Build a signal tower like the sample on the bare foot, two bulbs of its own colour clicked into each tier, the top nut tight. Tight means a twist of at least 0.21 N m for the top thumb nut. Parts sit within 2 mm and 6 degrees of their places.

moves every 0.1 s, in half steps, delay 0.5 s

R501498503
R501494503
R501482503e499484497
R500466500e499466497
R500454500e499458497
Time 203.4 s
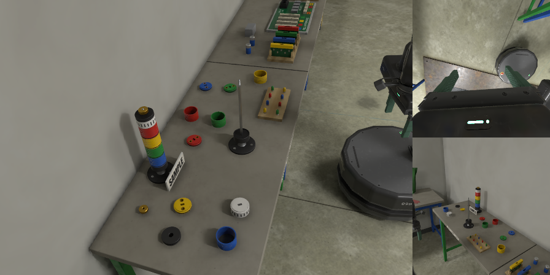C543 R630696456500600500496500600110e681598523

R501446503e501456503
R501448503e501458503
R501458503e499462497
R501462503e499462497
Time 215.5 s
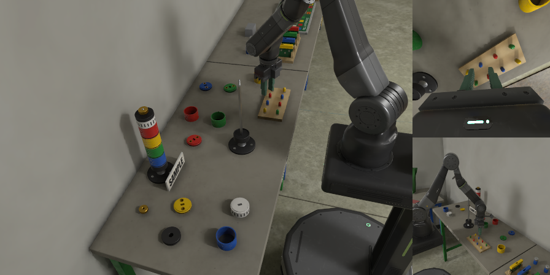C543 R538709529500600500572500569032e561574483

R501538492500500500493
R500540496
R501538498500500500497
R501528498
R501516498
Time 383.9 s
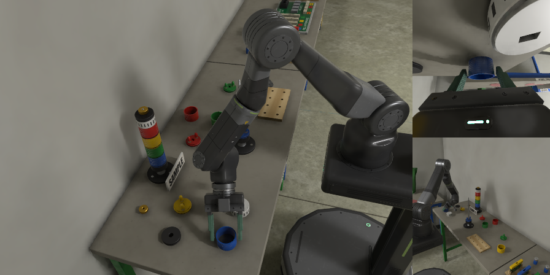C543 R490724377498571430600500497068e524592420

R502498501500500500490
hold
hold
hold
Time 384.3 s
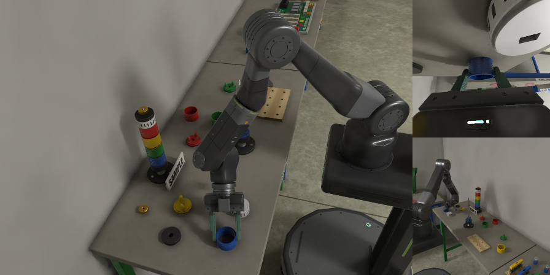C543 R490723377498571430600500497057e524592420

R504494502
R504488502
R504478502
R504464502
R504436502
R504412506
R505404518500502500500
R507406529500504500500
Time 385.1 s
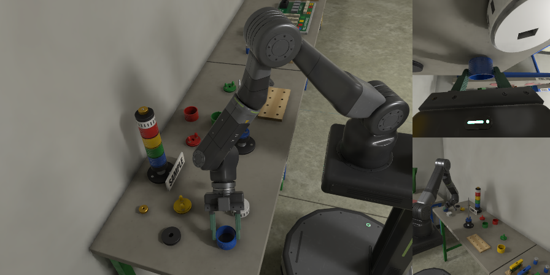C543 R490721377498571430600500497057e526591420

R507410540500506500500
R508412547500508500500
R510416552500508500500
R513420556501508498500
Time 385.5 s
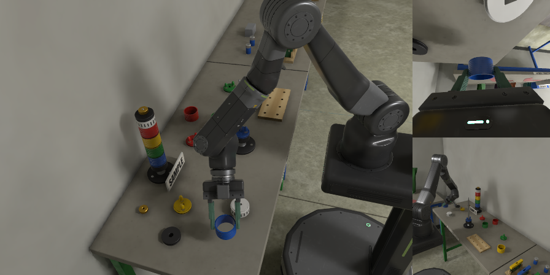C543 R491704379497571430600500496057e538579423

R515424561501508498500
R514428563500508500500
R515432565500508500500
R515432565500506500500
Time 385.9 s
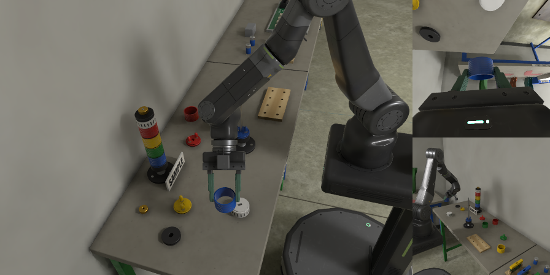C543 R492685389493572431600500491057e554568431

R515434565500506500500
R513436567500508500500
R512440573500508500500
R514446578502506501500
